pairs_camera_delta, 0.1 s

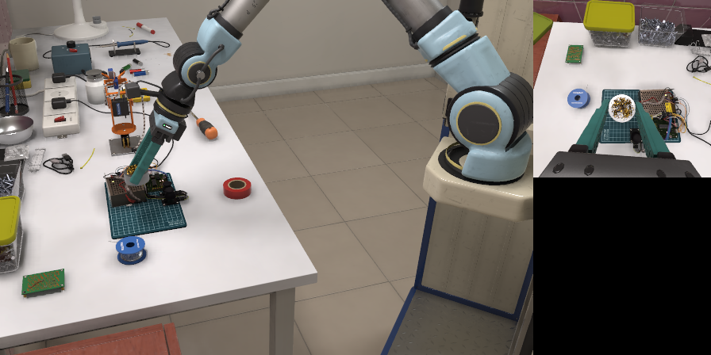R -257 -13 1136, -52 79 33, -22 -49 84, 45. Camera 685, 0 -86 -51

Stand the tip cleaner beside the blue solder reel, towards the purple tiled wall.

position x=-21 y=+27 z=-40 rotation rx=+0.1 ry=+0.0 rz=+0.2 grip=-10
